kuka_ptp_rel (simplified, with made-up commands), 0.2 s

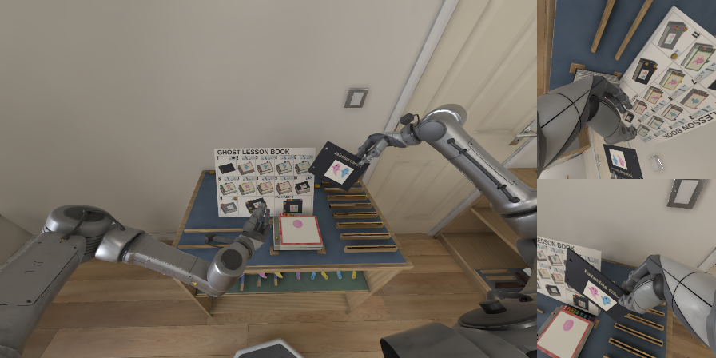R joints 14 70 6 113 83 -76 48, 576 -444 1086, -6 53 -85, 98 -15 -16, 0, tips 17 43 134, 24 59 135, 7 57 135, -12 55 131. L joints 65 32 -109 121 -27 -71 -70, 523 -83 978, 77 -57 29, -22 19 96, 36, tips 14 -25 134, 26 -77 135, 7 -77 135, -11 -44 71. Torso joints 758. Base. Head -12 41. Camera 138 -20 1464, 73 -15 -67, -20 -98 0

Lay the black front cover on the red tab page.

R: PTP_REL {A1 -0.53, A2 -1.32, A3 0.59, A4 0.42, A5 1.24, A6 0.67, A7 1.14}
L: PTP_REL {A1 1.78, A2 0.52, A3 -2.13, A4 -1.26, A5 -2.90, A6 1.46, A7 -3.06}
L: GRIP(35.6)
